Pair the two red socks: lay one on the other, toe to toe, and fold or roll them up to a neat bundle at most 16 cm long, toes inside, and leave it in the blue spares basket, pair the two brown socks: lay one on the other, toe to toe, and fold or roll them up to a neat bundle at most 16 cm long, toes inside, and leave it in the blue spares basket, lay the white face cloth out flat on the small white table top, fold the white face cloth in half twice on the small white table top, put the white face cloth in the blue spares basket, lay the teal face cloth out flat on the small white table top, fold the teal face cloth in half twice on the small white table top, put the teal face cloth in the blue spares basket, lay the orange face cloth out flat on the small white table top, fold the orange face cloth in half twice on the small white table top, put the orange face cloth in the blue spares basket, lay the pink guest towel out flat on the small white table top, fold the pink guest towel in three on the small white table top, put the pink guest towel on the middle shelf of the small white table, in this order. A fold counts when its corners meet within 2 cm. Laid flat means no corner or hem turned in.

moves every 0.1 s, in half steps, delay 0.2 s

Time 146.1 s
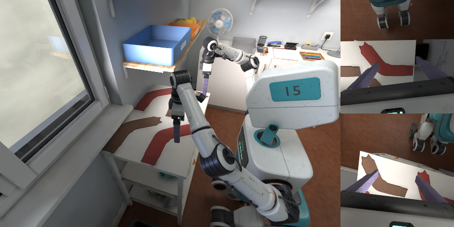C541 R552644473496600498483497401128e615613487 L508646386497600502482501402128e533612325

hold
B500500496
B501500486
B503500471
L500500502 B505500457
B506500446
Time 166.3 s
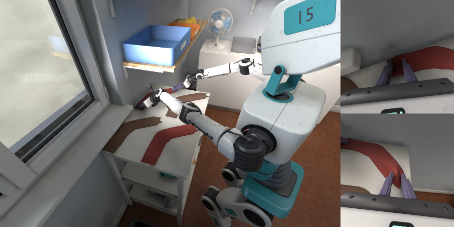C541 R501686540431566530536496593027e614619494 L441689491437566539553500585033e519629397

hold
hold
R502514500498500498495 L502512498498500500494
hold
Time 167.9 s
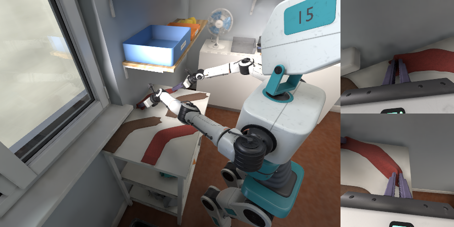C541 R501686540431566530536496593011e614620494 L441689491436566540553500585012e518628396

hold
L500512498498498498500
hold
L500510496498500498495
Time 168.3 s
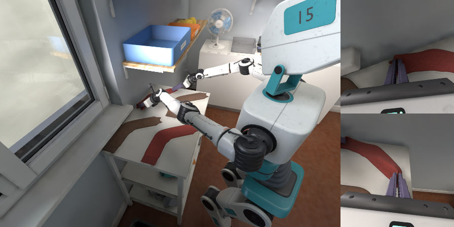C541 R501686539431566530536496593006e614620494 L441689491437566540553500585007e518629397

L500512496
hold
hold
hold
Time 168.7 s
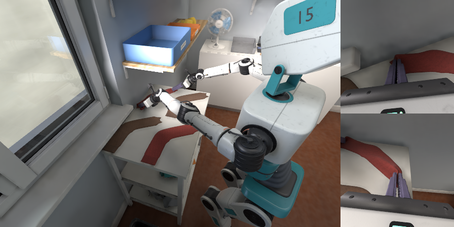C541 R501686540431566529536496593006e614620494 L441689491437566540553500585003e517628396

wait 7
L500510498
hold
L500512498
hold
hold
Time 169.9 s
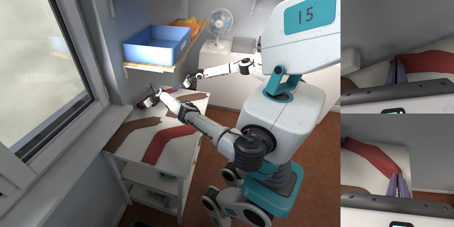C541 R501686540431566529536496593006e614620494 L441689491437566540553500585003e517628396

hold
hold
hold
hold
hold
hold
hold
hold
hold
L500510498
hold
hold
L500512498
hold
hold
hold
hold
hold
hold
hold
hold
hold
hold
L500510498
hold
L500512498
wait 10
R505500492 L505496494498498498500
R508484483499498494500 L509478489
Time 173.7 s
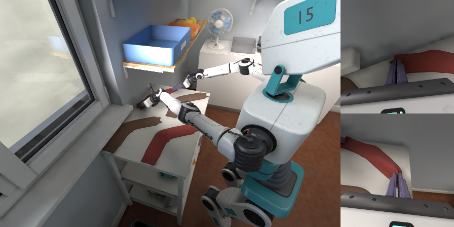C541 R501686540431566530536496593006e614620494 L441689491437566540553500585003e518629397

R507460475 L510456483
R505440468 L514442477
R508442461 L519444470
R511450455 L524452466
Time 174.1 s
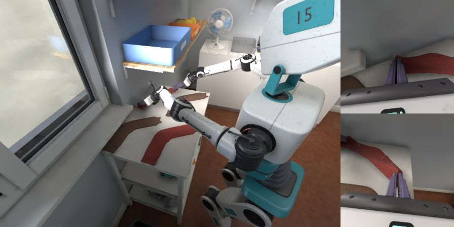C541 R502681535432568529535496593006e616614495 L443682489437567539552500585003e509619392

R512458449500500500500 L524458462
R512462445 L523460456
R512466443 L519462450
R512466443 L518466446
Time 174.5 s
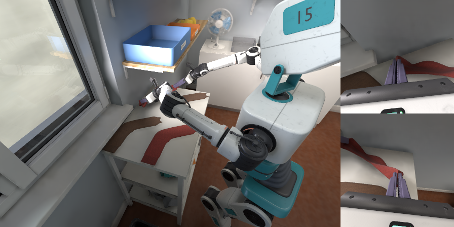C541 R505669523432568529535495593006e623603496 L449671479437567539552500585003e499602380

R514470441 L516470443
R515472437e514476498 L516472443
R513476437e510480497 L518474444e487460450
R511478439e506486499 L518476444e491462453
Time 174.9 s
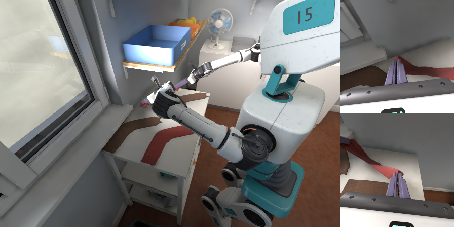C541 R507662512432568529536496593006e626600496 L452664469437567539552500585003e494594371

R509478439 L520478444
R507480434 L520482442
R505480434 L518482442
R505482436 L518480444
